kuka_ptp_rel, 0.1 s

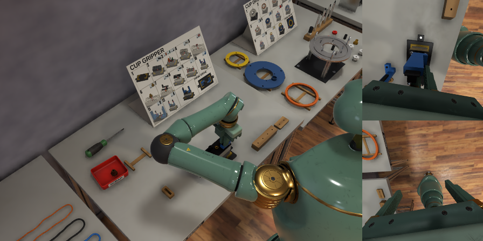R joints 143 84 -113 131 -119 129 -128, 330 -360 233, 0 0 -100, -77 -64 0, 110. L joints 105 58 -98 126 -121 104 -31, 397 235 123, 0 0 -100, -92 -40 0, 8. Torso joints 305. Base. Camera -325 598 1184, 62 -17 -76, -26 -97 0

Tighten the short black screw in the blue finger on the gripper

L: PTP_REL {A1 -1.15, A2 0.21, A3 1.32, A4 -0.14, A5 -0.63, A6 0.90, A7 9.00}
L: GRIP(22.9)
